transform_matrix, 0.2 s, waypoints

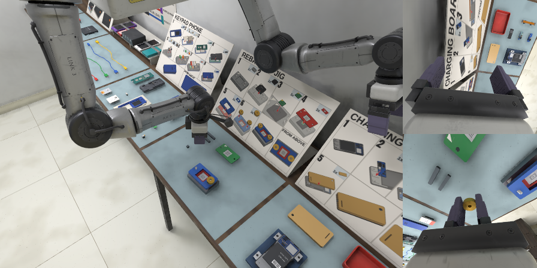R 196 18 75, 0 0 -100, 79 -61 0, 24. L 617 274 329, 38 0 -93, 0 -100 0, 94. Base. Camera 683 -358 747, -54 43 -73, 62 79 0
right matrix: 0.612 0.790 -0.001 0.196 0.790 -0.613 -0.002 0.018 -0.002 0.001 -1.000 0.075; gripper: 0.024
left matrix: 0.926 -0.001 0.376 0.617 -0.002 -1.000 0.002 0.274 0.376 -0.003 -0.926 0.329; gripper: 0.094
base: 0.000 0.000 0.000

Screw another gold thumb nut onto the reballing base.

right matrix: 0.466 0.885 -0.001 0.218 0.885 -0.466 -0.002 -0.001 -0.002 0.001 -1.000 0.076; gripper: 0.020
left matrix: 0.926 -0.001 0.376 0.617 -0.002 -1.000 0.002 0.273 0.376 -0.002 -0.926 0.329
